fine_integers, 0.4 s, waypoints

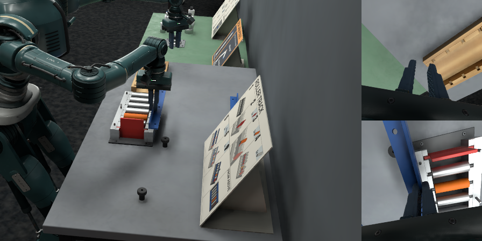R 470 -105 112, 0 0 -100, -100 -2 0, 4. L 487 487 112, 0 0 -100, -76 -64 0, 22. Base. Camera 634 -1520 858, -4 87 -49, 100 8 5
47014,-10474,11168,22370,-21990,12,412,48652,48718,11155,28474,-13230,-30,2189,0,0,0

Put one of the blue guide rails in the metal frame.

45004,-4675,10445,22349,-22160,1,0,48676,48720,11237,28470,-13218,-9,2189,2,2,1
